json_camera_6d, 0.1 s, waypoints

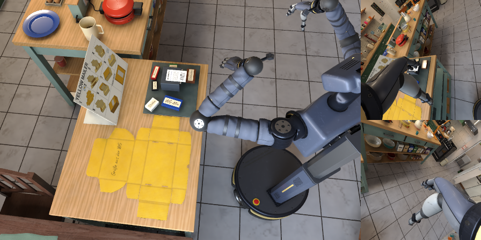R 590 -506 1444, 2 43 90, -47 -79 39, 96, tips 15 -12 123, 21 106 124, 4 106 125, -13 107 122, -28 104 102. L 253 -217 1318, 2 43 90, 47 79 -39, 96, tips 15 12 123, 21 -106 124, 4 -106 125, -13 -107 122, -28 -104 102. Base. Camera 2304, -3 -43 -90
{"right": {"position": [0.590, -0.506, 1.444], "rotation": [-0.881, 0.436, -0.181, -0.472, -0.792, 0.387], "gripper": 0.096, "thumb": [0.015, -0.012, 0.123], "index": [0.021, 0.106, 0.124], "middle": [0.004, 0.106, 0.125], "ring": [-0.013, 0.107, 0.122], "little": [-0.028, 0.104, 0.102]}, "left": {"position": [0.253, -0.217, 1.318], "rotation": [0.881, -0.436, 0.181, 0.472, 0.793, -0.386], "gripper": 0.096, "thumb": [0.015, 0.012, 0.123], "index": [0.021, -0.106, 0.124], "middle": [0.004, -0.106, 0.125], "ring": [-0.013, -0.107, 0.122], "little": [-0.028, -0.104, 0.102]}, "base": [0.000, 0.000, 0.000]}

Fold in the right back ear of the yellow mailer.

{"right": {"position": [0.589, -0.507, 1.446], "rotation": [-0.881, 0.436, -0.182, -0.472, -0.792, 0.388], "gripper": 0.096, "thumb": [0.015, -0.012, 0.123], "index": [0.021, 0.106, 0.124], "middle": [0.004, 0.106, 0.125], "ring": [-0.013, 0.107, 0.122], "little": [-0.028, 0.104, 0.102]}, "left": {"position": [0.253, -0.218, 1.319], "rotation": [0.881, -0.436, 0.182, 0.472, 0.792, -0.388], "gripper": 0.096, "thumb": [0.015, 0.012, 0.123], "index": [0.021, -0.106, 0.124], "middle": [0.004, -0.106, 0.125], "ring": [-0.013, -0.107, 0.122], "little": [-0.028, -0.104, 0.102]}, "base": [-0.080, -0.002, 0.045]}
